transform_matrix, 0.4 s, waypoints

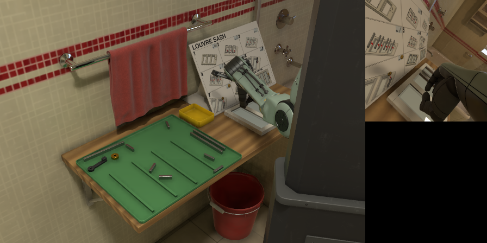R 616 185 65, 11 -3 -99, 86 -50 11, 0, tips 22 45 128, 24 69 130, 8 52 86, -13 48 79. Base. Camera -695 205 832, 82 15 -55, 18 -98 0
matrix: 0.500 0.859 0.110 0.616 0.865 -0.501 -0.029 0.185 0.031 0.110 -0.993 0.065; gripper: 0.000; thumb: 0.022 0.045 0.128; index: 0.024 0.069 0.130; middle: 0.008 0.052 0.086; ring: -0.013 0.048 0.079
base: 0.000 0.000 0.000

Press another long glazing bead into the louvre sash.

matrix: 0.183 0.979 0.088 0.527 0.983 -0.185 0.011 0.306 0.027 0.084 -0.996 0.061; thumb: 0.023 0.045 0.128; index: 0.024 0.068 0.130; middle: 0.008 0.053 0.089; ring: -0.013 0.048 0.080
